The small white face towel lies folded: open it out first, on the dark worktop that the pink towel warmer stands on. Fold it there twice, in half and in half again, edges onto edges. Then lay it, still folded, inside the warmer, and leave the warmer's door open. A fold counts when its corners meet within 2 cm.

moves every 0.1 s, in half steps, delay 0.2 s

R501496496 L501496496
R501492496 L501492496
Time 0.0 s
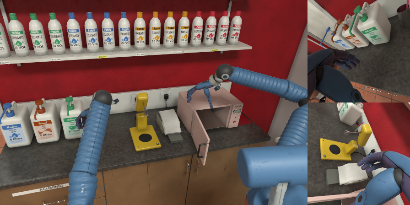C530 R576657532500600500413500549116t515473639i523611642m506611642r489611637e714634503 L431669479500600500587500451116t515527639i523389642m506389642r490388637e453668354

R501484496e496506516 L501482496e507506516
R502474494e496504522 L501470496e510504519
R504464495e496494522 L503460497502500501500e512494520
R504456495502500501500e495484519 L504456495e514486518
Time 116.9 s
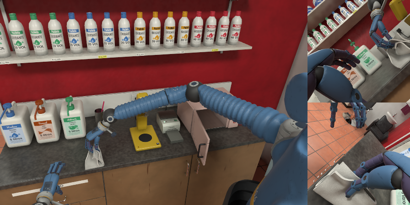C530 R425718494497600499406497466006t514525644i523545643m506547643r489542638e565630517 L393722445496564577504577436116t515527639i523389642m506389642r490388637e485714310

hold
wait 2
L503492499
hold
hold
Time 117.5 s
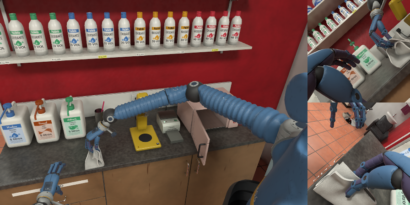C530 R425718494497600499406497466006t514525644i523545643m506547643r489542638e565630517 L393722446496565576504576436116t515527639i523389642m506389642r490388637e485714310

hold
R494498498501500496500
R487500495503502493500
R476506491506504485500
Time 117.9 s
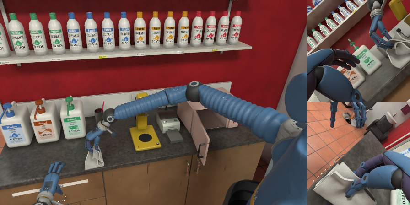C530 R425718494497600499406497466006t514525644i523545643m506547643r489542638e564630517 L393722446495565576504576436116t515527639i523389642m506389642r490388637e485714310

R468510490508504480500 L501496496
R465514484509502478500
R470518488509502478500
R476518491508500480500
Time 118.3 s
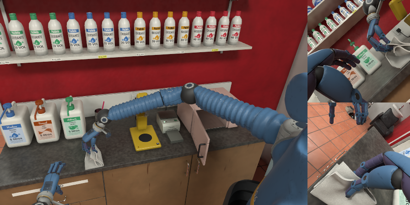C530 R420720493509600503406509468006t514525644i523545643m506547643r489542638e552631507 L393722445495565576504576435116t515527639i523389642m506389642r490388637e485714309

R480518492507500481500 L502494501
R485512494506500485500
R493506495504500491500
R499502497 L504496500
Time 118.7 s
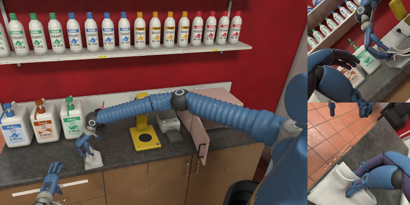C530 R415725491523597508408525469006t514525644i523545643m506547643r489542638e541634495 L393722445495565576504576436116t515527639i523389642m506389642r490388637e485714310

hold
R504496501502500501500
hold
hold
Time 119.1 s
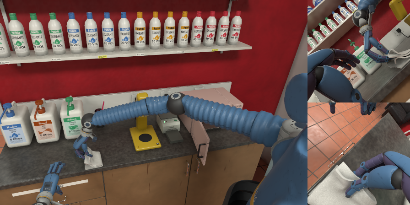C530 R414726491526596509409527469006t514525644i523545643m506547643r489542638e539635493 L393722445495565576504576436116t515527639i523389642m506389642r490388637e485714309

L502496501
hold
R506496502
R505496504
R505496504
hold
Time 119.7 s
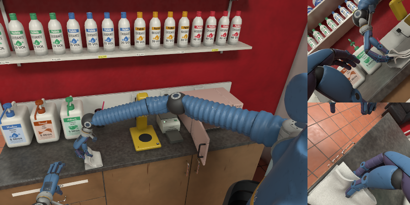C530 R414726491526596509409527469006t514525644i523545643m506547643r489542638e540635493 L393722445496565576504576436116t515527639i523389642m506389642r490388637e485714309

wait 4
Rt501511500i498492497m500497498r500501500
Rt501504500i500502498m500505499r500509501
Rt501494501i500516500m500515500r500521501
Rt501489500i500520499m500516499r500525501
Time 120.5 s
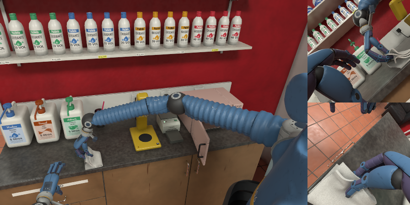C530 R414726492526596509409527469006t514525644i524545643m506547642r489542638e540635493 L393722445496565576504576436116t515527639i523389642m506389642r490388637e485714309

R503496499t500487500i500521500m500517500r500517499
Rt500492499i499511499r500509499
Rt500498500r500503499
hold
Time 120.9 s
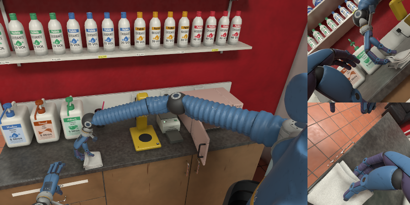C530 R414726492526596509409528469037t515515645i524567642m506566642r489567638e540635493 L393722445495565576504576436116t515527639i523389642m506389642r490388637e485714309

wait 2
R503496499
hold
R501496498
R500496500
hold
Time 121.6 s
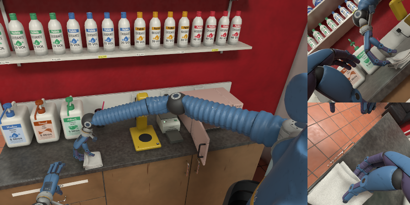C530 R414726492526596509409528469040t515514645i523569642m506569642r489570638e539635493 L393722445495565576504576436116t515527639i523389642m506389642r490388637e485714309

R501496498
R497494497499500504500
R491494495497500507500
R489492496496500509500e492510486
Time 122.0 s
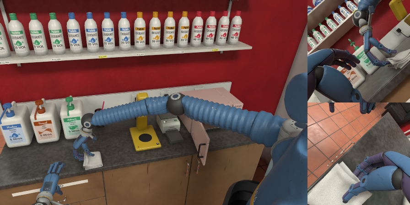C530 R413726491526596509409527469040t515514645i523569642m506569642r489570638e539635492 L393722445495565576504576436116t515527639i523389642m506389642r490388637e485714309

R487492495496500511500
R487490495498500510500
R493496495497500507500
R495496496498500506500
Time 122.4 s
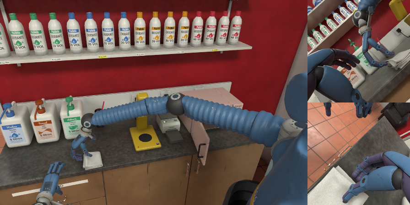C530 R410725490519598506407520469040t515514645i523569642m506569642r489570638e539636492 L393721445495565576504576436116t515527639i523389642m506389642r490388637e485713309

R500496500
hold
hold
hold
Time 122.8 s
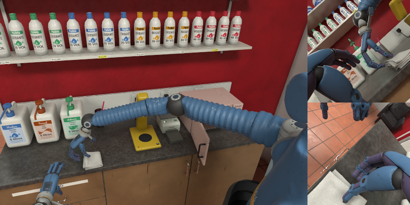C530 R408725490516598506407517469040t515514645i523569642m506569642r489570638e539636492 L393722445496565576504576436116t515527639i523389642m506389642r490388637e485714310

hold
R507494494499500502500r500499500
R511492489498500506500t500503500i500497501m500496500r500495500
R519490479498500510500t500504500i500496501m500495500
R525490473497500514500i500496500m500495500r500496500
R528494466494500515500t500500499i500499500m500500501r500498500
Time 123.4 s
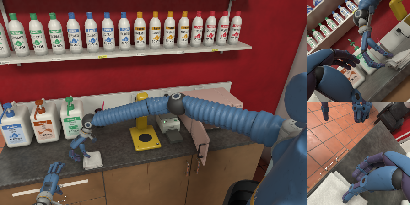C530 R409725488514599505406515469037t515515645i523568642m506567642r489567638e542635496 L393722445496565576504576436116t515527639i523389642m506389642r490388637e485714310

R529500464494500515500t500504500i500497499m500499500e527500530
R525508469496500511500t500501500i500499500m500499500e519500518
R517512479497500507500t500501500e508514507
R509512488t500505500i500497499m500497499e499522497
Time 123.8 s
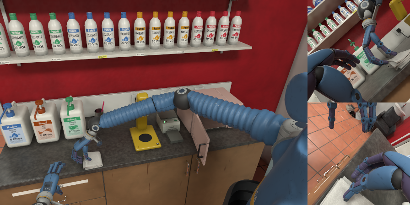C530 R414725481504600502405504468030t515519644i523564642m506565642r489564638e550632504 L393722445495565576504576436116t515527639i523389642m506389642r490388637e485714309

R506514496t500501500i501500500m500499500e497522492
R504510500i500499500
R502502501
R503502499
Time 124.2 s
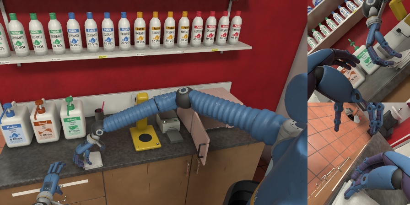C530 R415729479502600501405502468026t515522645i523563642m506562642r489564638e550633505 L393722445496565576504576436116t515527639i523389642m506389642r490388637e485713310

hold
hold
hold
hold
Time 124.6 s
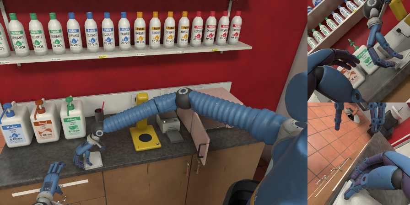C530 R415729479502600501405502468027t515521645i523563642m506563642r489564638e550634505 L393722445495565576504576436116t515527639i523389642m506389642r490388637e485713310

hold
R503494499
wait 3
R504496500499500502500t500503500i500497500m500496500r500496500
R504496500498500506500t500505500i500496500m500495500r500495500
R508496501496500509500i500496500m500495500r500495500
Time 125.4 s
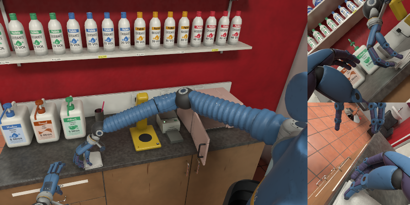C530 R415729479501600501405501468026t515521645i523562642m506562642r489563638e550634505 L393722445495565576504576436116t515527639i523389642m506389642r490388637e485713310

R510494502496500511500t500505500i500496500m500495500r500494500
R509494504496500511500t500504500i500496500m500495500r500495500
R506494500496500509500t500504500i500496500m500495500r500494500
R506496500497502507500t500504499i500496500m500495500r500494500
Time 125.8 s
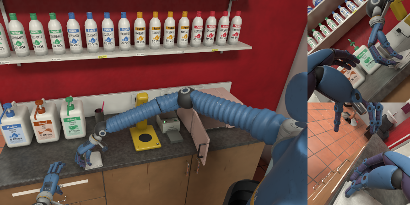C530 R416729479494600498405494468014t515527645i523557642m506555642r489556638e554635508 L393722445495565576504576436116t515527639i523389642m506389642r490388637e485713310

R506494500499500508500t500504499i500496500m500495500r500494500
R507494498499500508500t500504499i500496500m500495500r500494500
R506494500497500507500t500505499i500495500m500495500r500494500
R508496501497500507500t500505499i500495500m500495499r500494500
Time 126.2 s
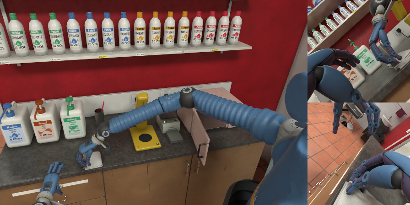C530 R416729479489599497406488468003t515532644i523552642m506549642r489548638e557635511 L393722445496565576504576436116t515527639i523389642m506389642r490388637e485713310

R508496501497500507500t500505499i500495500m500494499
Rt499500500i500494500m500493499r500497499
R504496500499500504500i500493499m500498499
Ri500493499
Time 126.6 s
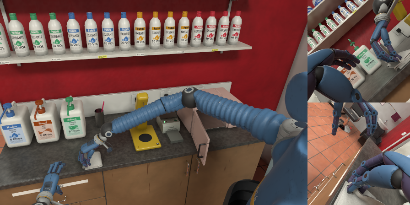C530 R417728479484599495406483469000t515533644i523548643m506547644r489542638e559637512 L393722445495565576504576436116t515527639i523389642m506389642r490388637e485713310

Rt500506500i499497498m500497498
Rt500510499i498496497m500495498
Rt500514499i497495496m499495497
hold
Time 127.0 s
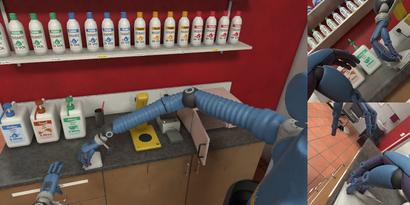C530 R417728479483598494407482469000t515532644i524546643m507546643r489542637e560637513 L393722445495565576504576436116t515527639i523389642m506389642r490388637e485713310

R501496498501500498500
R499494497502500494500
R495490496504500489500
R489488496507500483500
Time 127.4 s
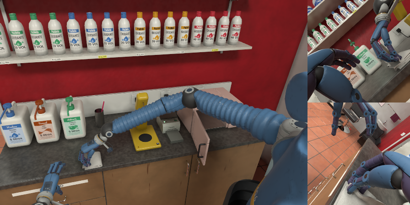C530 R417728479485599495406484469000t514533644i523546642m505546643r489542637e559637512 L393722445495565576504576436116t515527639i523389642m506389642r490388637e485713310

R486488492507500481500
R483492493507500481500
R483494493507500481500e448496452
R483494493505500481500
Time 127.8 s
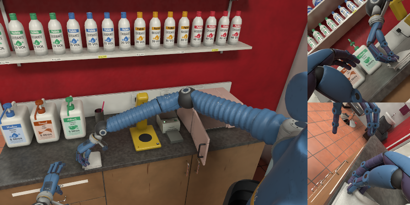C530 R415727479496600499405496468000t514533644i523546642m505546643r489542637e554635508 L393722445495565576504576436116t515527639i523389642m506389642r490388637e485713310

R484494496507500481500
R486496497507500483500
R489494496506500485500
R493496497504500489500
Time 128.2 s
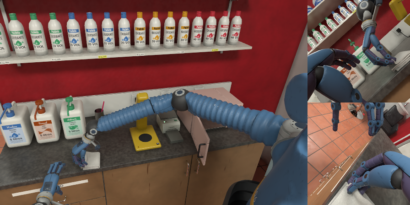C530 R411727478511599504406512468000t514533644i523546642m505546643r489542637e543633497 L393722445495565576504576436116t515527639i523389642m506389642r490388637e485714310

R496494499
hold
hold
R504496501
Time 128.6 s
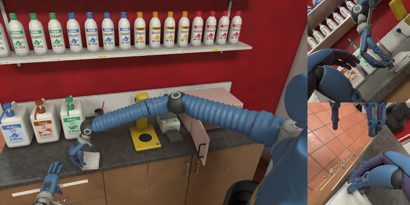C530 R410727478516599506407517468000t514533644i523546642m505546643r489542637e540634493 L393722445495565576504576436116t515527639i523389642m506389642r490388637e485714309

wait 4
R504496501
hold
hold
hold
Rt501509500i499497498m500498499r500503501
Rt501496501i500509500m501510500r500515502
Rt500481500i501523500m501517499r500527501
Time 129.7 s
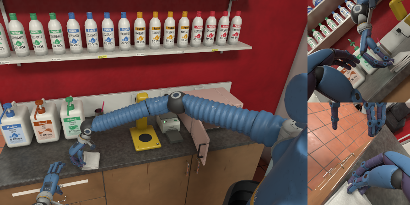C530 R410727478516599506407517468000t514533644i523546642m505547643r489542637e540634493 L393722445496565576504576436116t515527639i523389642m506389642r490388637e485714310

Rt500475500i500520500m500521500
Rt500479499i500519500m500516500r501512498
Rt500490499m500512500r500509499
hold
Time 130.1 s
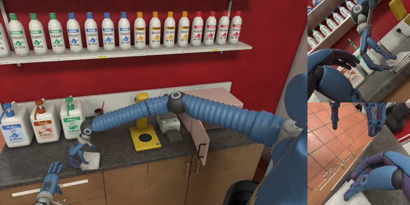C530 R410727478516599506407517468042t515512644i523569642m506568642r489568638e540634493 L393722445496565576504576436116t515527639i523389642m506389642r490388637e485714310

hold
hold
R502496501
R500496500
hold
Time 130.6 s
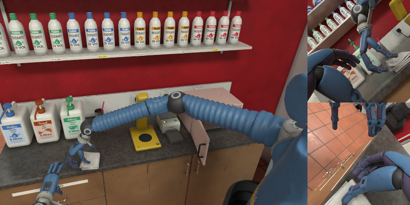C530 R410727478516599506407517468050t515509644i523574642m506574642r489574637e540634493 L393722445496565576504576436116t515527639i523389642m506389642r490388637e485714310

R498492499
R496488500
R491484501
R488482504501502498500
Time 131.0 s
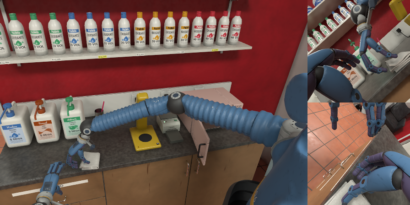C530 R409727478516599506407517468050t515509644i523574642m506574642r489574637e539634492 L393722445495565576504576436116t515527639i523389642m506389642r490388637e485714309

R490482515501506498500
R498486533501510496500
R505490547501512496500
R508492546502512494500
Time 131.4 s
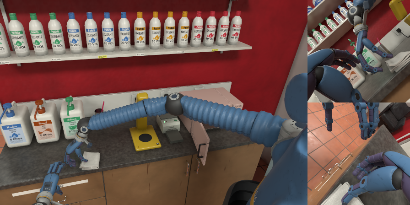C530 R406724480518598506406518471050t515509644i523574642m506574642r489574637e537634489 L393722445496565576504576436116t515527639i523389642m506389642r490388637e485714310

R506492541501512496500
R504494527501508496500
R505496515501504498500
R505496504
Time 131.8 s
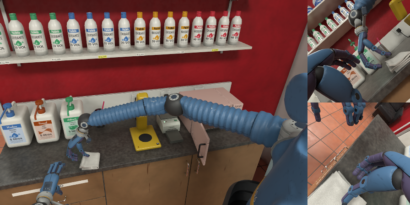C530 R407723489521598505405522479050t515509644i523574642m506574642r489574637e536634489 L393722445495565576504576436116t515527639i523389642m506389642r490388637e485714309

hold
hold
hold
R505500498501502498500t500501500i500499500r500498500e485510479
R508508497501504496500t500506501i500497500m500499500e482512476
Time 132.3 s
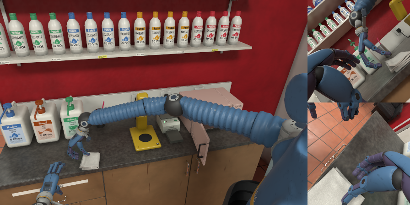C530 R407723490522597505405523480050t515509644i523574642m506574642r489574637e536635489 L393722445496565576504576436116t515527639i523389642m506389642r490388637e485714309

R510516491500508494500t500501500i500498500r500499500e479520472
R513524490502510490500t500503501i500498500e480520464
R512526492501508492500t500498500i499500500m500498500e479526466
R508520495501504496500i499500500m500499500
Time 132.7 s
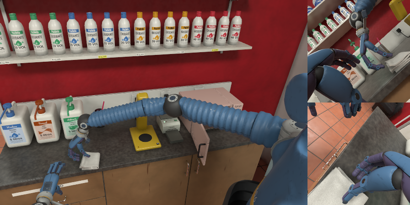C530 R408727489527596504405528485045t515512644i523572642m506573642r489573637e534635486 L393722445495565576504576436116t515527639i523389642m506389642r490388637e485714309

R505516498i500501500
R504512500i501500500
R504506501
R504502500
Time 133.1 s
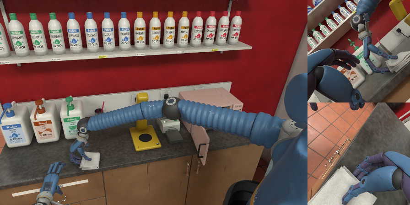C530 R409731488529596504405529487046t515511645i523572642m506572642r489573637e533637484 L393722445496565576504576436116t515527639i523389642m506389642r490388637e485714309

hold
R504498500t500500499
Ri500501500
hold
hold
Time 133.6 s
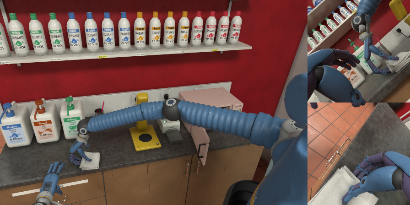C530 R409732488529596504405529487046t515511644i523571642m506572642r489573637e533638484 L393722445495565576504576436116t515527639i523389642m506389642r490388637e485714309

R504498500501500498500t500501500i500499500m500499500r500499500
R506498500t500505500i500496500m500495500r500495500
R506498500500500494500t500508500i500492500m500492500r500492500
R508498501501502492500t500505500i500490500m500490500r500490500
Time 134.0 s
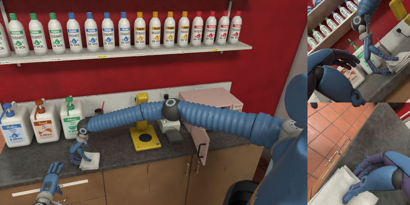C530 R409733488530595504405530487042t515513644i523570642m506571642r489571637e533638483 L393722445495565576504576436116t515527639i523389642m506389642r490388637e485714310

R507498498501500492500t500505500i500496500m500495500r500495500
R508496501501500492500t500504500i500496500m500495500r500496500
R509498499502500490500t500505501i500499500m500500499r500495500
R508498501502500490500t500509500i499496499m500498499
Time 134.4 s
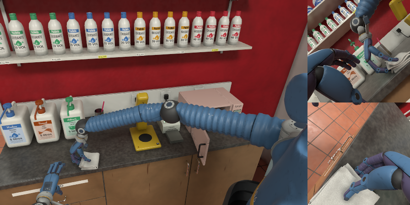C530 R410733488536593505407536488027t515520644i523562642m506562642r489563637e530640479 L393722445496565576504576436116t515527639i523389642m506389642r490388637e485714310

R509498499501500492500t500512500i499495498m500498499r500496500
R508498501501500492500r500498500
R509496499t501509500i500496499m500497500r500497500
R508498497501500496500t500506500i500497500r500497500
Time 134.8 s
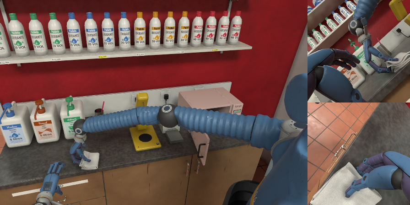C530 R411733489542591505410542488017t515527645i522558641m506560641r489558637e527642473 L393722445495565576504576436116t515527639i523389642m506389642r490388637e485714309

Rt500503500i500498501r500497500
R507498498t500501500m500498500
Ri500499500r500498500
Rt500501500
